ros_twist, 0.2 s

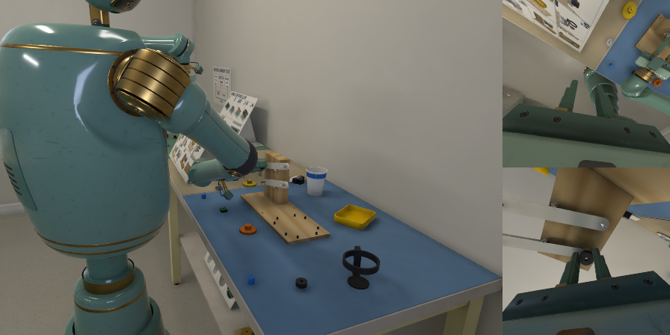R 540 24 125, 96 -29 -1, 22 75 -63, 25. L 394 286 300, 0 0 -100, 0 -100 0, 32. Base. Camera -234 -839 486, 62 73 -30, 77 -64 2

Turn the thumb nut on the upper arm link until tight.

right_twist: {linear: {x: 0.001, y: 0.004, z: -0.003}, angular: {x: 1.54, y: -0.49, z: -0.03}}
right_gripper: {position: 0.019}
left_twist: {linear: {x: 0.000, y: 0.000, z: 0.000}, angular: {x: 0.00, y: 0.00, z: 0.00}}
left_gripper: {position: 0.032}
cmd_vel: {linear: {x: 0.000, y: 0.000}, angular: {z: 0.00}}
